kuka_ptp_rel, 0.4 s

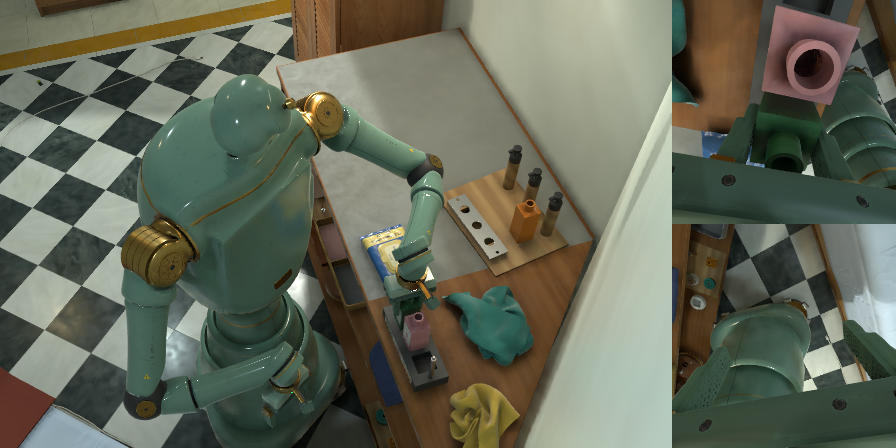R joints 19 36 -53 117 70 -115 96, 301 -170 763, 0 0 -100, 0 -100 0, 110. L joints 52 35 -61 114 104 -129 78, 404 150 896, 0 0 -100, -56 -83 0, 47. Torso joints 353. Base. Camera 873 -654 2423, -39 46 -79, 77 63 -2

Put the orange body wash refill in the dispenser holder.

R: PTP_REL {A1 -0.02, A2 0.02, A3 0.02, A4 -0.06, A5 -0.04, A6 0.11, A7 -0.11}
L: PTP_REL {A1 1.32, A2 0.32, A3 -0.15, A4 0.89, A5 1.99, A6 -0.97, A7 1.48}
L: GRIP(69.7)
